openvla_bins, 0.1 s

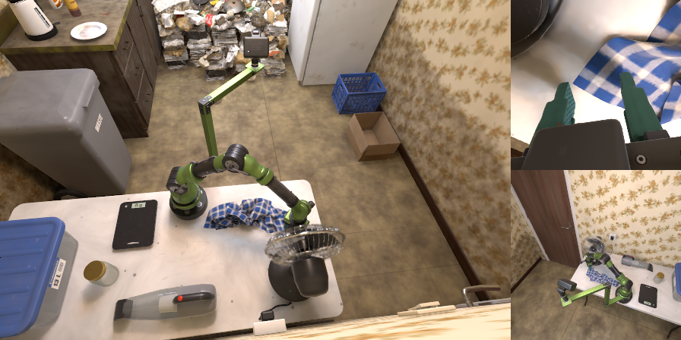R 163 264 1087, -2 55 84, -83 -48 29, 48. Camera 1819, 3 -55 -84

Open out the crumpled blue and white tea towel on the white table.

128 130 131 128 128 128 130
